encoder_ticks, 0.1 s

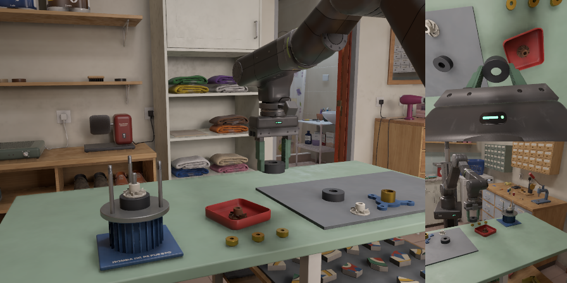R joints -24 53 47 0 80 4, 690 214 123, 0 0 -100, -35 94 0, 56. Torso joints 430. Camera -165 350 318, 99 1 -16, 1 -100 -1
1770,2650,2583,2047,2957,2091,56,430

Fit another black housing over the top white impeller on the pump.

1741,2631,2590,2048,2969,2120,48,430
